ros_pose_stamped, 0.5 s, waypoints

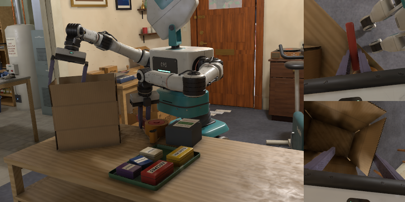R 639 -65 243, 34 17 -93, 91 -32 27, 125. L 318 46 22, -6 -23 -97, -97 25 0, 22. Base. Camera 1144 1340 517, -55 -80 -24, -82 57 -6
right_pose: {position: {x: 0.6391, y: -0.0651, z: 0.2427}, orientation: {x: 0.791, y: 0.581, z: 0.189, w: 0.032}}
right_gripper: {position: 0.1252}
left_pose: {position: {x: 0.3179, y: 0.0461, z: 0.0220}, orientation: {x: 0.606, y: -0.786, z: 0.075, w: 0.095}}
left_gripper: {position: 0.0218}
base: {forward: 0.0000, left: 0.0000, turn_left: 0.000}

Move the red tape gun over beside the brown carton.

right_pose: {position: {x: 0.6388, y: -0.0656, z: 0.2430}, orientation: {x: 0.791, y: 0.581, z: 0.190, w: 0.032}}
left_pose: {position: {x: 0.3185, y: 0.0474, z: 0.0178}, orientation: {x: 0.608, y: -0.787, z: 0.067, w: 0.087}}
left_gripper: {position: 0.0000}
base: {forward: -0.0002, left: 0.0000, turn_left: 0.000}
